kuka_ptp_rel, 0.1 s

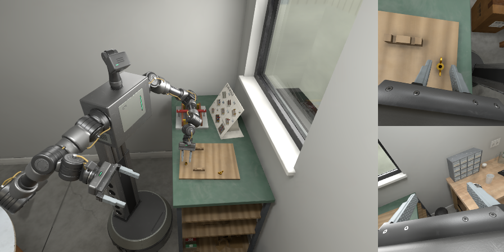R joints -28 79 74 133 -65 -5 -65, 460 -473 557, 93 21 -31, 21 -98 -1, 110. L joints 34 47 -66 117 -53 -29 -122, 374 165 49, 14 -48 -87, -96 -29 0, 40. Torso joints 928. Base. Camera 853 -840 1229, -33 71 -62, 91 42 0

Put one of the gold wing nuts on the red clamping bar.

R: PTP_REL {A1 0.04, A2 0.01, A3 0.10, A4 0.14, A5 -0.11, A6 0.01, A7 0.15}
L: PTP_REL {A1 -0.50, A2 -0.19, A3 -0.10, A4 -0.61, A5 0.74, A6 -0.06, A7 -0.94}
